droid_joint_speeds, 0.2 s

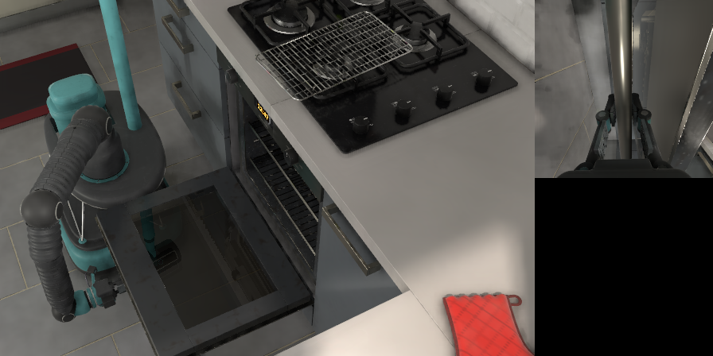R joints 34 73 101 56 94 -84, 471 -42 245, 0 100 0, 0 0 100, 20. Torso joints 76. Camera 1669 -195 2032, -58 29 -76, 46 89 -1

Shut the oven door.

[0.00, 0.00, 0.00, 0.00, 0.00, 0.00, 0.82, 0.000]
